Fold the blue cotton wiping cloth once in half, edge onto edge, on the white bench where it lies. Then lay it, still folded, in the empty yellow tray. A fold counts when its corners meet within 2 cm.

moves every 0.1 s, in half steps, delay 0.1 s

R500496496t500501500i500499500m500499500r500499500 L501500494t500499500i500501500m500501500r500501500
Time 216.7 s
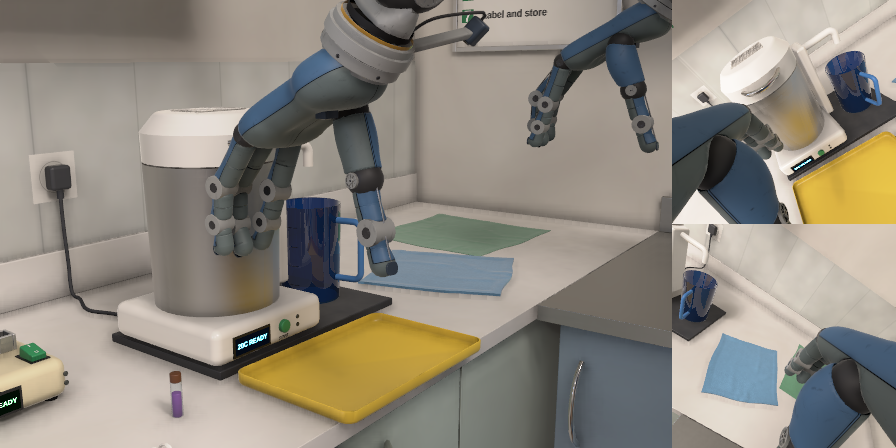C512 R603531553500600500422500563153t526483696i537667699m507668700r478668694e629398452 L492550445500600500578500437154t527517696i537333698m507332700r478331694e561400365

R491502499500494500500t500509502i500491501m500491500r500491500 L513500505t500491502i500509501m500509500r500509500e480508502
R476512505500486500500t500511502i500488501m500488500r500488500 L529500522t500489501i500512501m500512500r500512500e468508495
R456526512500474500500t500516501i500486501m500488500r500488500 L550500541502502501500t500484501i500514501m500512500r500512500e449510489
R441538519500466500500t500512500i500488500m500488500r500488500 L567498560t500488500i500512500m500512500r500512500e447514492
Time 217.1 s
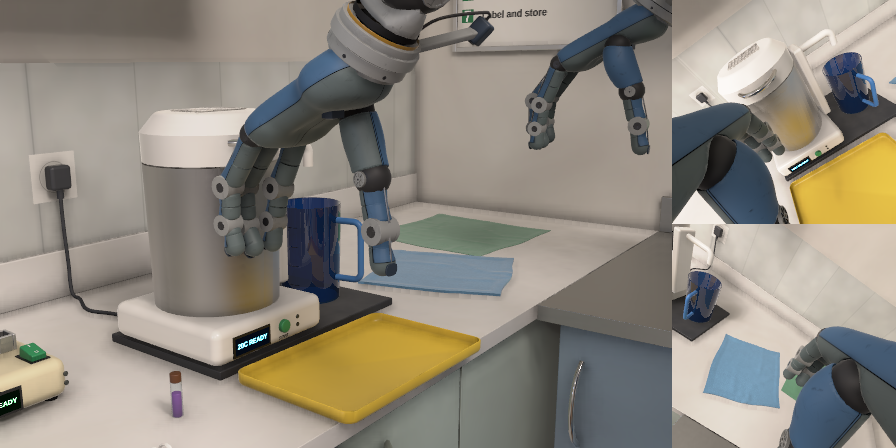C512 R601532553500600500419500559139t527492698i537656700m507658700r478658694e629398454 L494550447500600500578500438139t527508698i537344700m507342699r478341694e560401365

R429546523502460501500t500510500i500488500m500488500r500488500 L579496574502504501500t500488500i500512500m500512500r500512500
R421550524502456501500t500511500i500489500m500488500r500488500 L590496580t500487500i500511500m500512500r500512500
R422550526502454504500t500510500i500495500m500489500r500490500e480564595 L593498587501504498500t500487500i500512500m500512500r500512500e488528537
R421550524502454504500t500503500i500496500m500495500r500495500e476570593 L591498597501504498500t500488500i500512500m500512500r500512500e461538535
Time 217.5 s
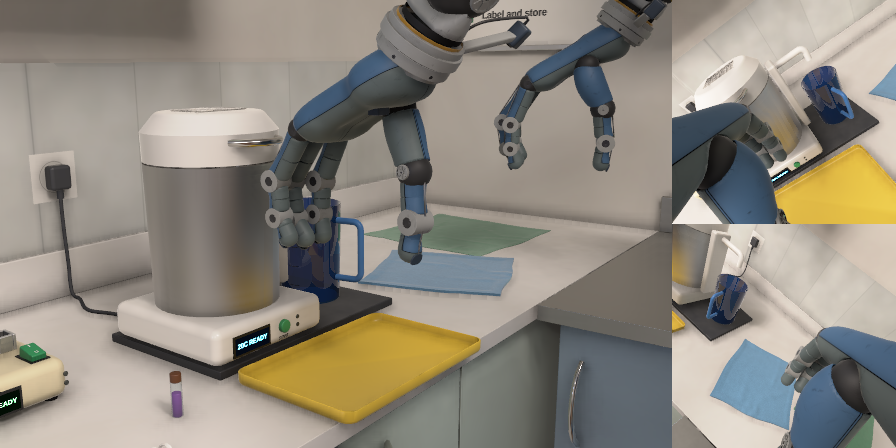C512 R589541558501600499408502538109t527507698i537641700m507643700r478644694e627404466 L507550460499600500577501437108t527491698i537359700m507357699r478356694e558402366

R425546521502456504500t500502500i500497500m500496500r500496500 L582502606501504498500t500490500i500511500m500512500r500512500e453550544
R426544519502460504500t500501500i500498500m500499500 L573506612502506497500t500491500i500512500m500512500r500512500e463558559
R432540521502464504500t500510500i500495500m500497500 L569508616t500491500i500512500m500512500r500512500e459568566
R435540520502464504500t500501500i500499500m500499500 L569510619t500491500i500512500m500512500r500512500e451578569
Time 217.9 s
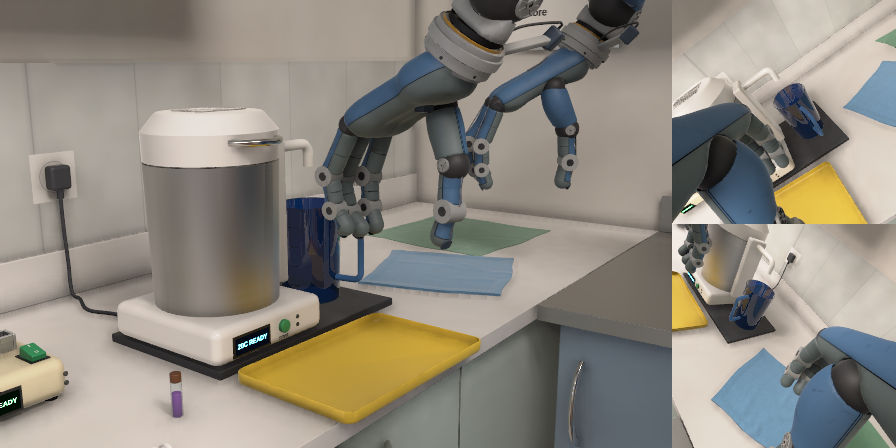C512 R575550563501600499401501511100t527512698i537638700m507638700r478639694e622417481 L522551480499600499576500435077t527477698i537376700m507374700r478373694e554410375

R438540519502466504500t500508500i500494500m500496500 L567510620503504499500t500491500i500512500m500512500r500512500e444590569
R436540518502464504500t500496500i500502500m500501500 L567510620t500491500i500506500m500512500r500511500e444602572
R432550521501470503500m500501500 L564518616504504500500t500491500i500506500m500505500r500505500e454610575
R422562522501478503500 L564534609505504499500t500502500i500501500m499500500r500504500e456624576
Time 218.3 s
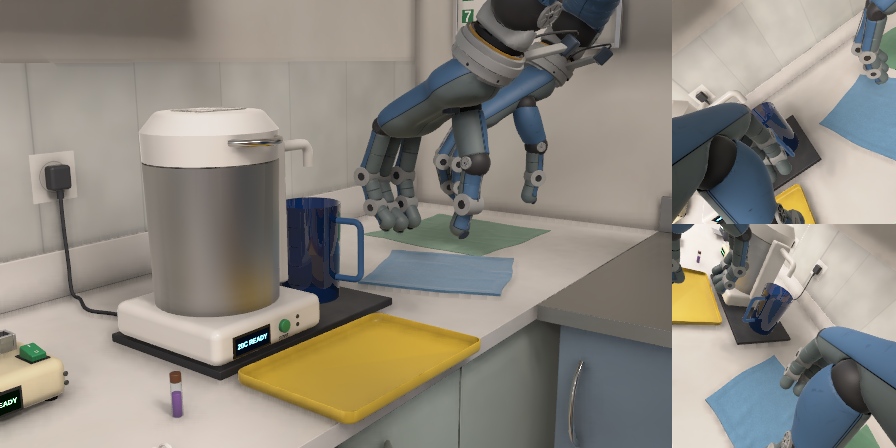C512 R564558567501600499401501490097t527514698i537637700m507637700r478638694e618429491 L533553501499600498575499434053t527467698i537387700m507388700r478387694e547424386

R417576523501488503500 L562550596t500496499i500506499m500501499e458632575
R416582525502494504500 L556558583t500497500i500501500m500502500e461638570
R424578523 L549556568e472626560
R438566519 L539548553t500501500i500499500m500499500e479612548
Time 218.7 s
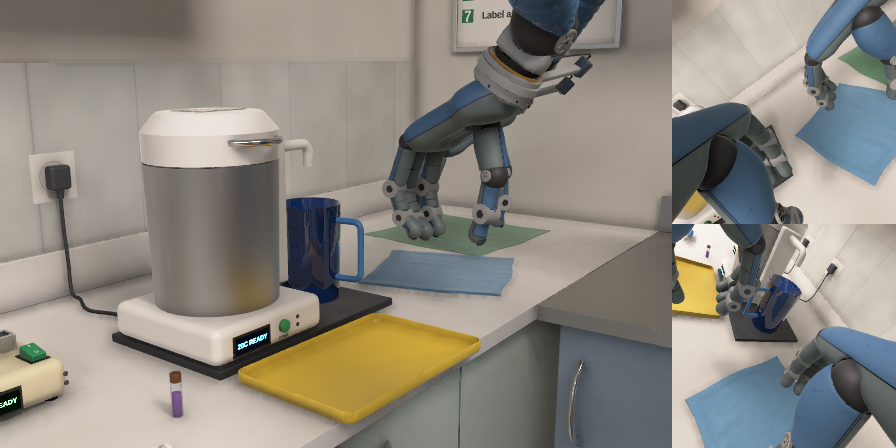C512 R552570571502600498401501483100t527512698i537638700m507638700r478639694e613442496 L542560515500600498575499434049t527464698i537390700m507388699r478388694e543439395

R457544510 L528534535t500492498i500505499m500503499e485586533
R476520502 Lt499500500i500501500m500501500e490558522
Lt500493500i500503500m500502500
Lt500491499i500504499m500502500
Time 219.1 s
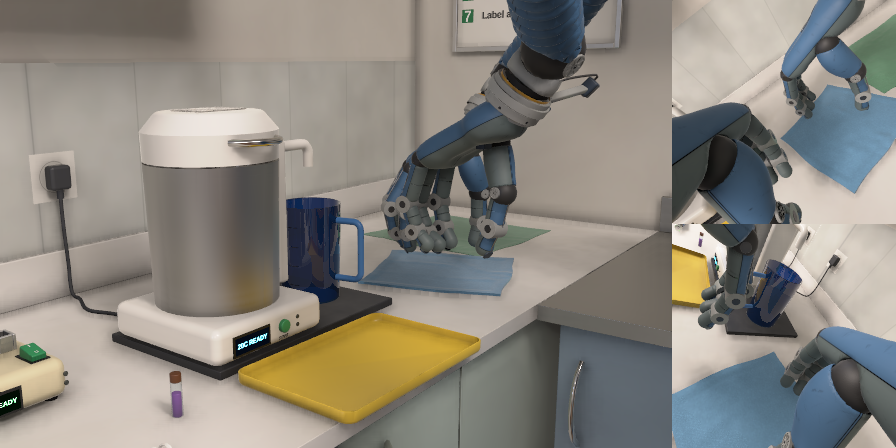C512 R545578574501600499401501483100t527512698i537638700m507638700r478639694e610453500 L546566521500600499575500433044t527460697i537392699m507390699r478389694e541452401

Lt500501500i500498500m500499500
hold
Li500495501
hold
